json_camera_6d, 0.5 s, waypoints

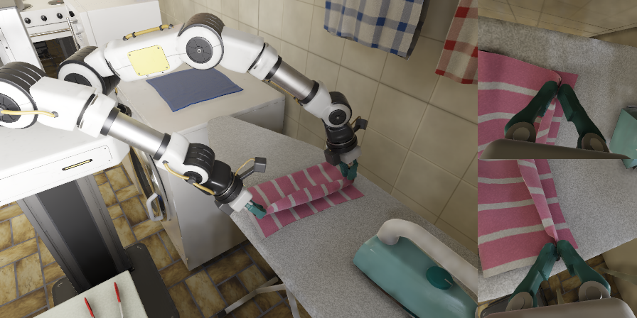R 44 117 702, 65 55 52, 37 37 -85, 1. L 281 36 795, 36 75 55, 42 40 -82, 2. Camera 1463, -1 -77 -63
{"right": {"position": [0.044, 0.117, 0.702], "rotation": [0.665, -0.746, -0.037, 0.366, 0.369, -0.855], "gripper": 0.001}, "left": {"position": [0.281, 0.036, 0.795], "rotation": [0.835, -0.524, 0.167, 0.415, 0.402, -0.816], "gripper": 0.002}}

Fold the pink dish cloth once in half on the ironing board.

{"right": {"position": [0.056, 0.153, 0.699], "rotation": [0.665, -0.746, -0.023, 0.333, 0.324, -0.886], "gripper": 0.000}, "left": {"position": [0.292, 0.073, 0.792], "rotation": [0.836, -0.524, 0.160, 0.408, 0.401, -0.820], "gripper": 0.000}}
